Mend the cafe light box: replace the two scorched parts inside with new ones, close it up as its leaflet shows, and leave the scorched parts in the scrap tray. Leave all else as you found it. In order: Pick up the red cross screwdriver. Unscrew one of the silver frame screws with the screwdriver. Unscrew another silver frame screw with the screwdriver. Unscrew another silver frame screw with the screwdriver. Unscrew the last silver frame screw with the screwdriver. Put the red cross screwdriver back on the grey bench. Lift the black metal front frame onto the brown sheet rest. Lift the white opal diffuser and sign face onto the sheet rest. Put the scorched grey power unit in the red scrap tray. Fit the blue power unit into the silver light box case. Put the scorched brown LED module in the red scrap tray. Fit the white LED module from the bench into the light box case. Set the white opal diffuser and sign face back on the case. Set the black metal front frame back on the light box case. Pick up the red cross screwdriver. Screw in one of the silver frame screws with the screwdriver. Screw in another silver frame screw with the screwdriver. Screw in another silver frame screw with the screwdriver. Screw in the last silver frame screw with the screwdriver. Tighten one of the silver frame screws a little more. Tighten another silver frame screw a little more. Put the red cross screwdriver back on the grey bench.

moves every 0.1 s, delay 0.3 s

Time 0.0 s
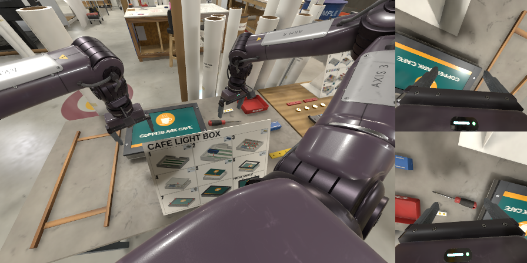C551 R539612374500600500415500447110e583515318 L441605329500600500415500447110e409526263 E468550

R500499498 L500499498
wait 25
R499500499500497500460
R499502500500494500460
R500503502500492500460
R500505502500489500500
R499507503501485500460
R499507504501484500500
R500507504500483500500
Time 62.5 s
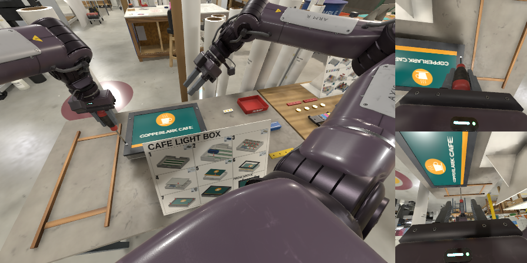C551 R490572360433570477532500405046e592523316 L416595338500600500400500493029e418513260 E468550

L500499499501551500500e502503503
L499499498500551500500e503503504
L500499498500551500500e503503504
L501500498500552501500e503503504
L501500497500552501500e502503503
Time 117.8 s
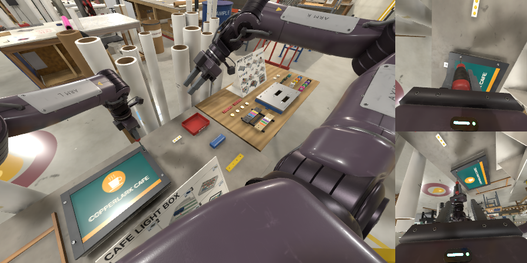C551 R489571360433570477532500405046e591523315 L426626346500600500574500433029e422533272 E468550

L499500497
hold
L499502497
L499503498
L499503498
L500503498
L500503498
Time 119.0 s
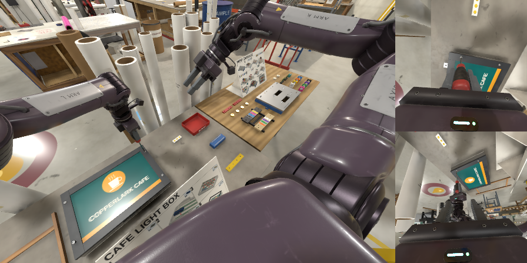C551 R489571360433570477532500405046e591523316 L426628347500600500576500435029e422535272 E468550

L500500498500468500500
L499500498500461500500
L499500498501455500500
L499500497501450500500
L499500498501448500500e503510503
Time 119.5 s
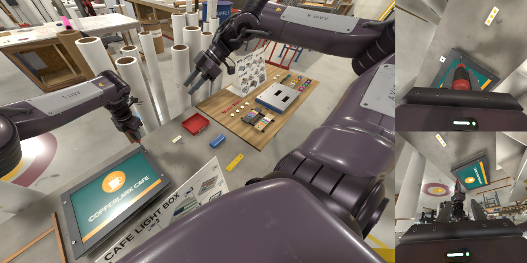C551 R489571360433570477532500405046e591523316 L426628347500600500599500489029e422539273 E468550

L499500498500448500500e505504503
L499500498500449500500e506501503
L499499498500449500500e505502502
L499499498500449500500e505503502
L499499498500449501500e504503502
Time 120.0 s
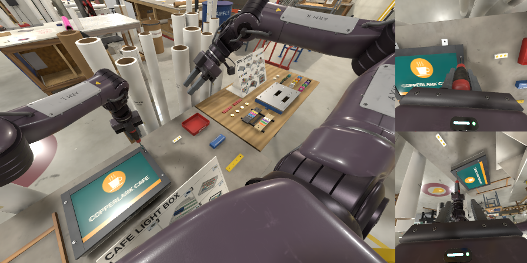C551 R489572360433570477532500405046e591523316 L425629347501600500572499570029e421542273 E468550

L499499498501448501500e504503502
L499499498501448500500e504502502
L498499498501448500500e504502502
L499499498500449500500e504502502
L499500498500449501500e504503502
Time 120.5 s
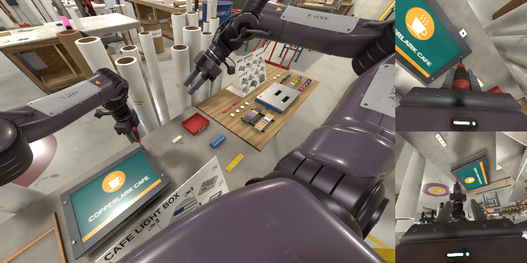C551 R489571360433570477532500405046e591523316 L425628347501600500482500598029e421541273 E468550

L499500498501448501500e504502502
L499500498501448501500e502502501
L499500497501449501500e503503502
L498500498501449500500e503502502
L498500498500449500500e504501502
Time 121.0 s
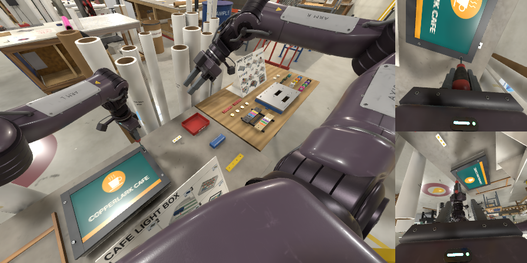C551 R489571360433570477532500405046e591523316 L425628347500600500408500540029e420541273 E468550

L499500498500453501500
L500500497500458501500e503503501
L499500497501465501500
L499500497501472501500
L499500497500480501500
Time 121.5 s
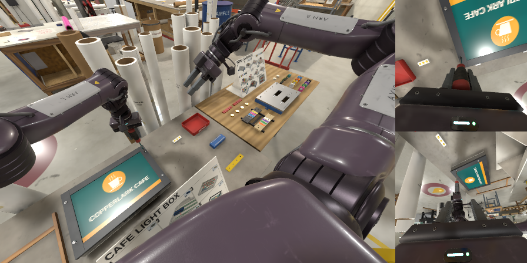C551 R489571360433570477532500405046e591523316 L425628346501600500412500452029e420542273 E468550

L499500498500487500500
L499500497500494501500
hold
L499500497
hold
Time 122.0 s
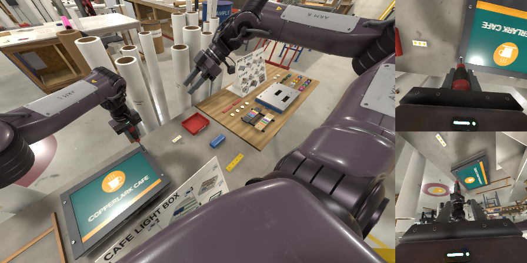C551 R489570360433570477532500405046e591523316 L425627346501600500433500426029e420543273 E468550

hold
L499498497
L500495497
L499492497
L500492497
L501495496500504500500
L501498497500510500500
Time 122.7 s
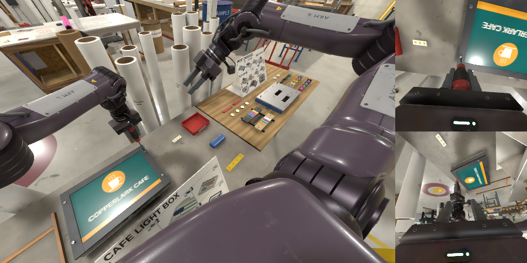C551 R489571360433570477532500405046e591523315 L425626346500600500433500426029e420542273 E468550

L500499498501517500500
L500499498501524500500
L499499497500531500500e507494502
L500499497500538500500
L500499498500545500500
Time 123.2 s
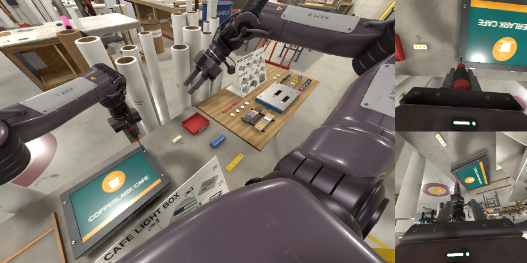C551 R489570360433570477532500405046e591523315 L425625346499600501417500445029e419540272 E468550

L500499498500549500500
L500499498500551500500
L499499498500551500500
L500499498501551500500e506498502
L500499498501551500500e504501502
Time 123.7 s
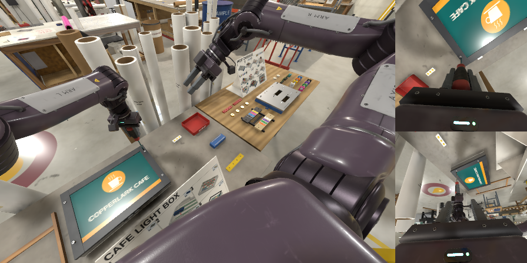C551 R489571360433570477532500405046e591523315 L425625347500600500401500517029e422535272 E468550

L500499497500551501500e504504503
L500499497500551501500e504505503
L501500497500552500500
L501499497500552500500e504502502
L500498497500551500500e503504503
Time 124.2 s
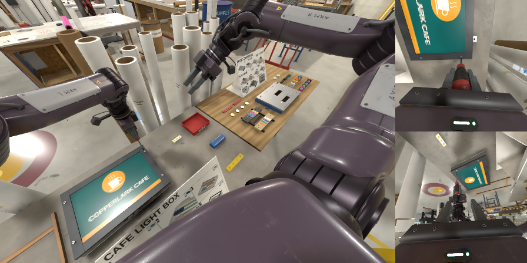C551 R489571360433570477532500405046e591523316 L425625347500600501468499595029e422534272 E468550

L500499497500551500500e503504503
L500500498501551500500e504504502
L500500498501551500500e504503502
L500499497500551500500e504503502
L500498497500551500500e504502503
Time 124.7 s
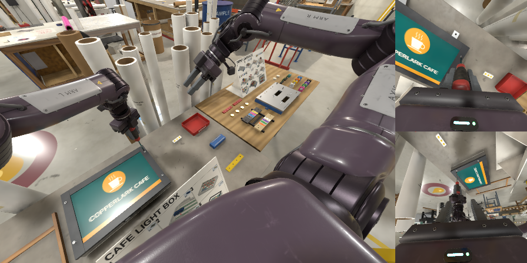C551 R489571360433570477532500405046e591523316 L426626347500600500553500584029e422535272 E468550

L500499496500552500500e503503502
L500499497501551500500e503503502
L499500497500547500500e503504502
L499498498500542500500e504503503
L500499497500535500500
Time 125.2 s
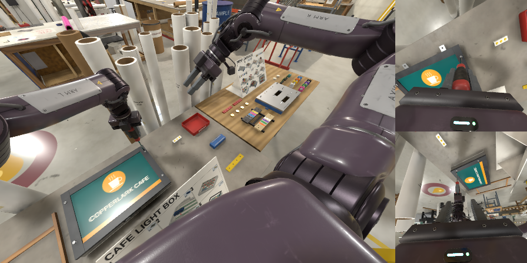C551 R489571360433570477532500405046e591523316 L426625346500600500600500503029e422534272 E468550

L500500497500528500500e504502502
L500499497500519500500
L499499497500512500500e503506502
L499499497500506500500
L499499497500502500500
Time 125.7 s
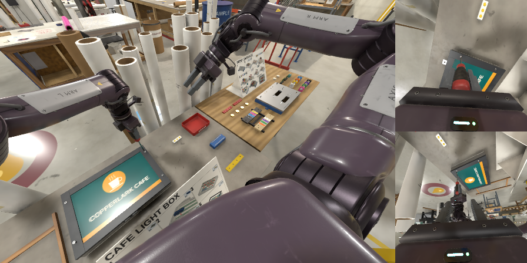C551 R489572360433570477532500405046e591523316 L426626346500600500578500438029e422534272 E468550

hold
hold
L501500498
L501501498
L501502498
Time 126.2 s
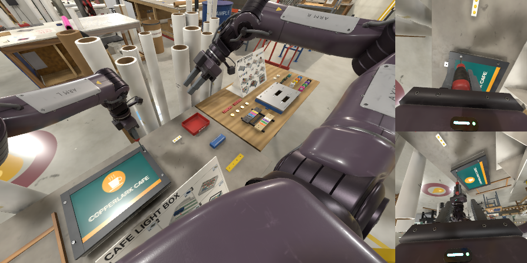C551 R489571360433570477532500405046e591523316 L426625346500600500574500433029e422534272 E468550

L500503498
L500503498
L500503497
L500502497
L500502497501499500500
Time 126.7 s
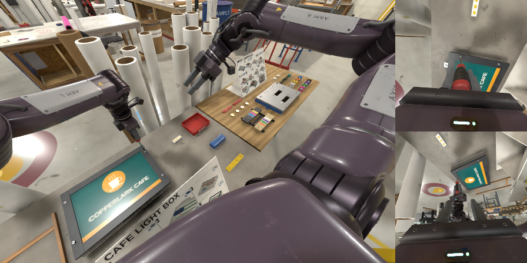C551 R489571360433570477532500405046e591523315 L426627347500600500574500433029e422535272 E468550

L500501497501496500500
L500500498500491499500
L499500498500483499500
L500500498500476499500
L500500498500468500500
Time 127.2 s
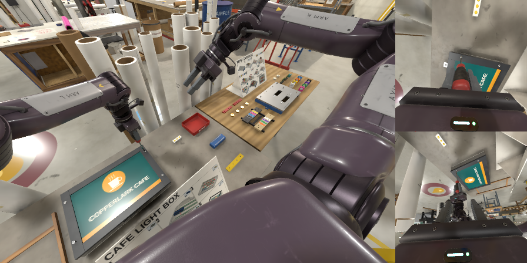C551 R489571360433570477532500405046e591523316 L426628347500600500579500438029e422536273 E468550

L500500498500461500500
L500500498501455499500
L500500498501451499500
L500500499501449499500e505506503
L500500499500449499500
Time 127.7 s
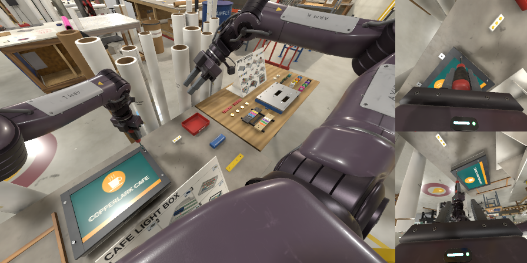C551 R489571360433570477532500405046e591523316 L426628347500600500600500499029e421540273 E468550

L500500499500449500500e505503503
L500500499501449500500e503500502
L500500498501449500500e503501501
L499500498501449500500e503503501
L500499498501449500500e503504501
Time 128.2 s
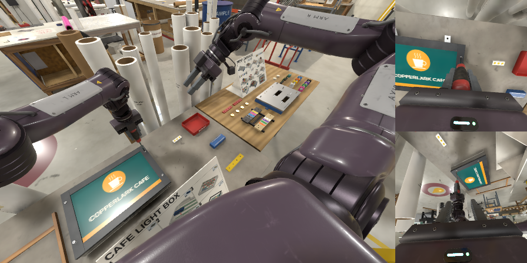C551 R489572360433570477532500405046e591523316 L426629347500600500557500582029e421543274 E468550

L499499499501448500500e503502502
L499499498501448500500e503500502
L499499498501449500500e502500501
L500499497501449500500e501502500
L499499497501448500500e501503501
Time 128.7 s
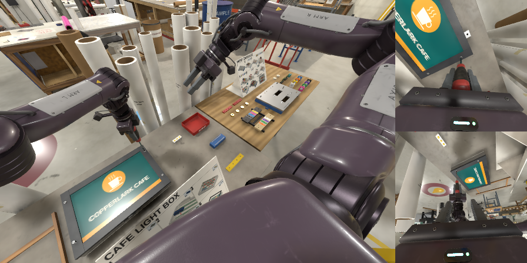C551 R489572360433570477532500405046e591523316 L426629347500600500463500593029e422542274 E468550

L499499498501449500500e502502501
L499499498501449499500e504501502
L500499498501448500500e504503502
L500499497501449500500e503503502
L500499497501453500500e503502501
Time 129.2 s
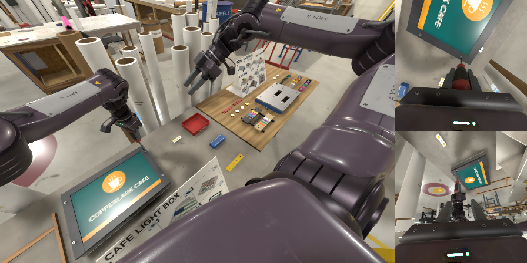C551 R489571360433570477532500405046e591523316 L425628346500600500401500512029e421542273 E468550

L499499497500458500500
L500500497500465500500
L499500497501472500500e503504502
L499500497501480500500
L500500497501488500500
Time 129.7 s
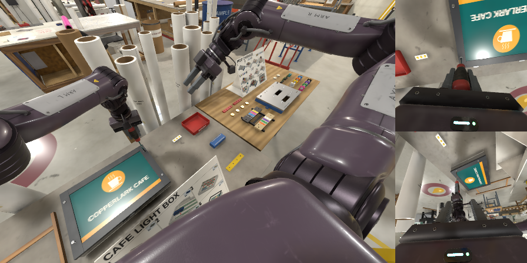C551 R489570360433570477532500405046e591522315 L426627346500600500419500442029e420542273 E468550

L500500498500494500500
hold
hold
hold
L500497497
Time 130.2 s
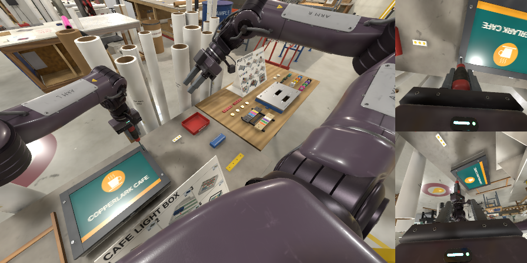C551 R489570360433570477532500405046e591522316 L426626346501600500433500426029e420542273 E468550

L499495497
L499493498
L500492498500501500500
L500494497500504500500
L500498497500509500500
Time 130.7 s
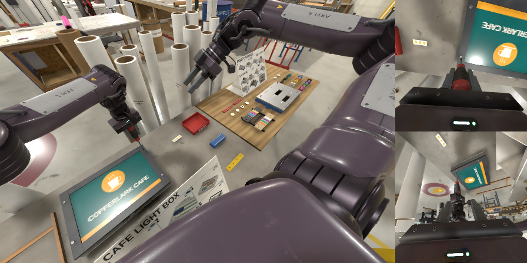C551 R489570360433570477532500405046e591522315 L425625346500600500433500426029e420541273 E468550

L500500497500517500500
L500500497501524500500
L500499497501531500500
L498499497500538501500
L499499498500545501500e510492502
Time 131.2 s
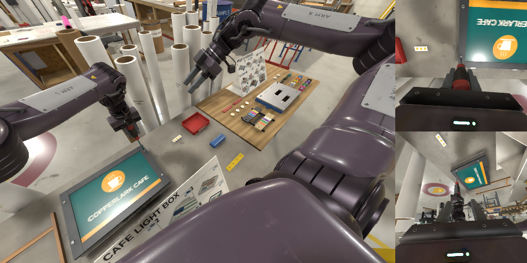C551 R489570360433570477532500405046e591522315 L426624347500600500417501445029e420539272 E468550

L500499498500549500500
L500498497500551500500
L500499497500551500500
L500499497500551500500e504501502
L500499498501551500500e503505503
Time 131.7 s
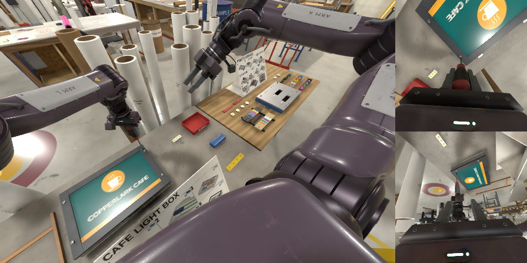C551 R489569360433570477532500405046e591522315 L425623347500600500404500527029e422534272 E468550

L500500498501551500500e503504503
L500499497500551501500e505503503
L501498497500551501500e505503503
L501499497500551500500
L500499498500552500500e504503502
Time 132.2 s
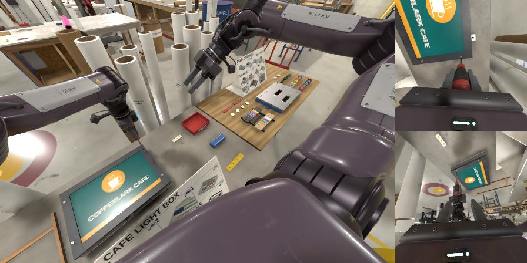C551 R489570360433570477532500405046e591522315 L425624347500600500469500595029e422533272 E468550

L500499498501552500500e503506503
L500500497500551500500e503504502
L500499497500551500500e504503502
L500498498500551500500e504503502
L500499497500551500500e504503502
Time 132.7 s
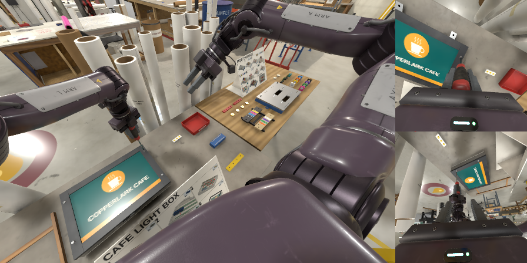C551 R489570360433570477532500405046e591522315 L426624347500600500561500579029e422533272 E468550

L500499497500552500500e503503502
L500499497500551500500e503504502
L500499498500547500500
L500500497500542500500e504503502
L500498497501535500500
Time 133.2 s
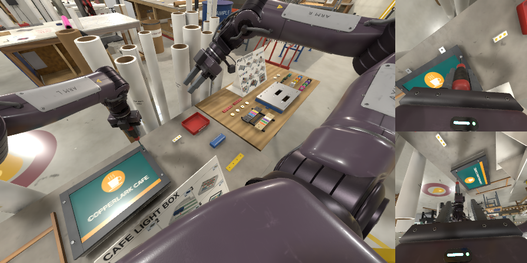C551 R489570360433570477532500405046e591522315 L426624347500600500600500493029e422533272 E468550

L499499497500527500500e501506502
L499499497500519500500
L500500497500513500500
hold
L500499498500502500500
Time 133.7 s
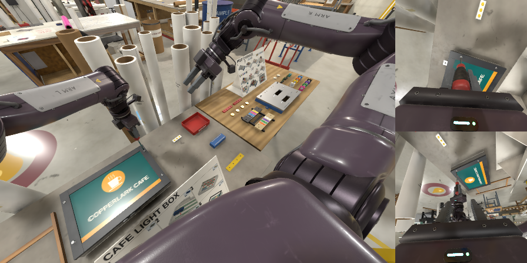C551 R489570360433570477532500405046e591522315 L426624347500600500578500438029e422533272 E468550

L500499497
hold
hold
L499500498
L499501498
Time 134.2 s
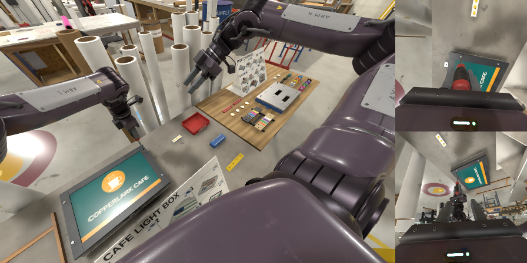C551 R489570360433570477532500405046e591522315 L426624346500600500574500433029e422533272 E468550

L500503497
L500503497
L500503497
L500503498
L500502498
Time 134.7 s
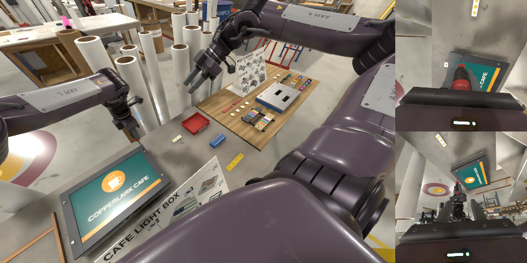C551 R489570360433570477532500405046e591522315 L426626347500600500574500433029e422534272 E468550

L500501497500499500500
L500501497501496500500
L500501497501491500500
L499499498500483499500
L499499498500476499500
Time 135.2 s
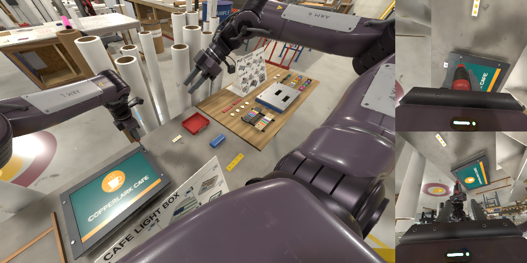C551 R489570360433570477532500405046e591523315 L426627347500600500576500435029e422534272 E468550

L500499498500468500500
L500499498500462500500
L500499498501455500500
L500499498501451500500
L500499498501449499500e504508503
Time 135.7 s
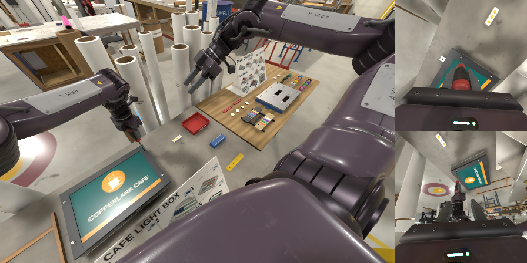C551 R489570360433570477532500405046e591522315 L426627347500600500598500481029e421538273 E468550

L499499499501449499500e505503503
L500499499501449500500e506502503
L500499498501449500500e505502502
L499499498501449500500e503501501
L499499498501448500500e503501502
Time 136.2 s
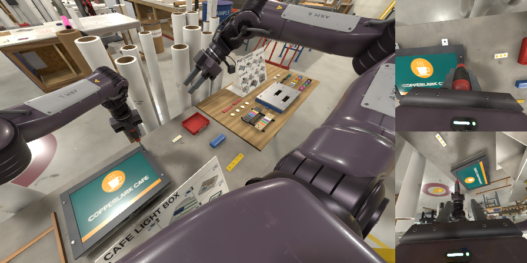C551 R489570360433570477532500405046e591523316 L426627347500600500572500569029e421541273 E468550

L499499498501448500500e504502502
L499499498501449500500e504502502
L499499498501449500500e503502502
L499499498501448500500e503503502
L499499498501448500500e503504502
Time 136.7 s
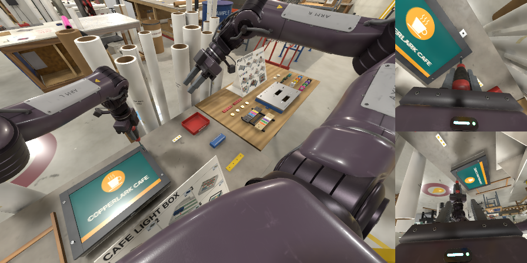C551 R489569360433570477532500405046e591522316 L425626347500600500482500598029e421540273 E468550

L499499498501449500500e503502502
L499499498501449500500e503501502
L499499497501448500500e503501501
L500499497501448500500e503501501
L500499497501449500500e503502502
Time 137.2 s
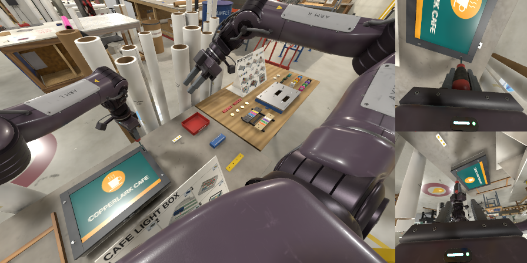C551 R489570360433570477532500405046e591523316 L425627346500600500408500540029e421541273 E468550

L500499498500453500500e505501503
L500499497500458500500
L500499497501465501500
L499499497501472500500
L499500497500481500500
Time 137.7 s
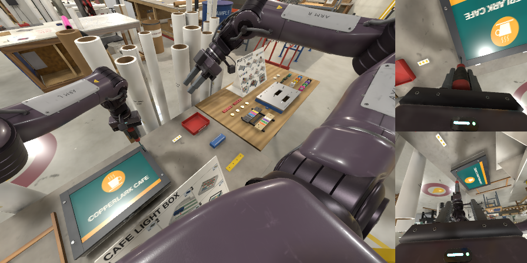C551 R489570360433570477532500405046e591523315 L426627346500600500412500452029e420541273 E468550

L499500497500488500500
L499500497501494500500
hold
L500500497500500501500
hold
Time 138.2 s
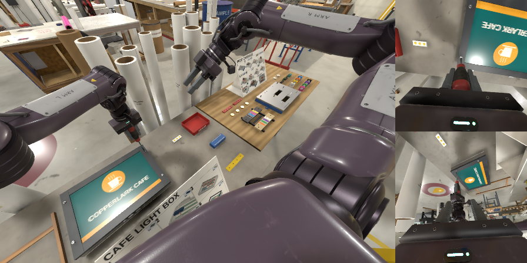C551 R489570360433570477532500405046e591523316 L425627346501600501433501426029e419543273 E468550

hold
L499497497
L499495497
L499493497
L501492497500501500500
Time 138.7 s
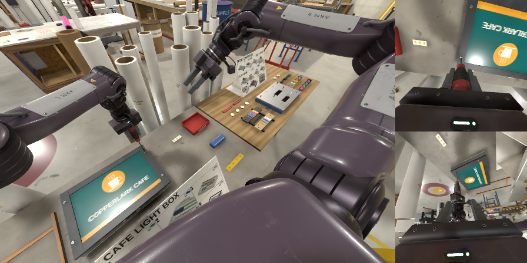C551 R489570360433570477532500405046e591523315 L425626346500600500433500426029e419543272 E468550

L501495497500504500500
L501498498500509500500
L500499498500517500500e506496502
L500499497500524500500
L500499497500531500500
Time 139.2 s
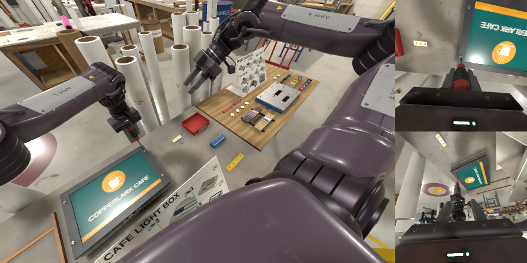C551 R489570360433570477532500405046e591523315 L426624346500600500428500431029e420541273 E468550

L500499497500538500500
L500499498500545500500
L500499498500549500500e508490500
L500499497500551500500
L499498497500551500500
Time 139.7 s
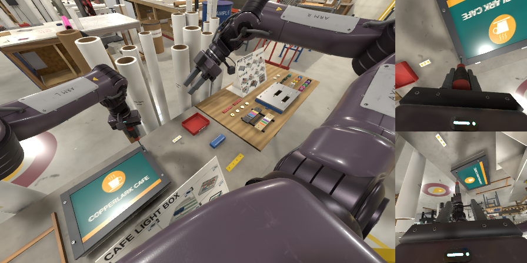C551 R489571360433570477532500405046e591523316 L426625346500600500401500488029e421538272 E468550

L499499498501551500500e504501502
L500499498501551500500e503505502
L500499498500551500500e504505503
L500499498500551500500e505504503
L500500497500551500500e505503502
